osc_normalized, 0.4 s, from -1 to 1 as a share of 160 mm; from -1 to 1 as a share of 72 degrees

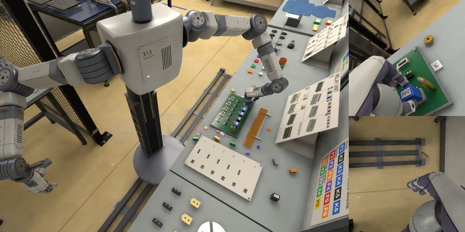R 62 -582 102, -66 24 -71, 67 -24 -71, 96, tips 15 -12 123, 21 106 124, 4 106 125, -13 107 122, -28 104 102. L 300 517 50, -2 -1 -100, 93 35 -3, 8, tips 15 -30 124, 16 -61 125, 6 -45 63, -11 -43 56, -22 -42 51. Base. Camera 672 -330 910, -51 37 -78, 61 79 -2

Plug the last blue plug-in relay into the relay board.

[0.000, 0.000, 0.000, 0.000, 0.000, 0.000, -1.00, 0.000, 0.000, 0.000, 0.000, 0.000, 0.000, 0.000, 0.000, 0.000, 0.000, 0.000, 0.000, 0.000, 0.000, 0.000, 0.000, 0.000, 0.000, 0.000, 0.000, 0.000, 0.62, -0.005, 0.062, 0.006, -0.011, -0.073, 0.008, 0.000, 0.007, 0.035, -0.004, 0.008, 0.021, 0.000, 0.007, 0.016, 0.000, 0.000, 0.000]
